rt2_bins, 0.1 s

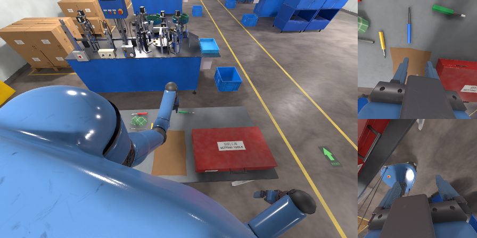R 341 -353 988, 0 0 -100, 0 -100 0, 94. L 562 387 1038, 0 0 -100, 50 -87 0, 46. Base. Head 32 55. Camera 91 38 1760, 49 30 -82, 53 -85 0

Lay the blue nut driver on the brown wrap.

0 128 128 128 128 128 128 0 128 140 128 128 128 132 135 128 128 128 128 128
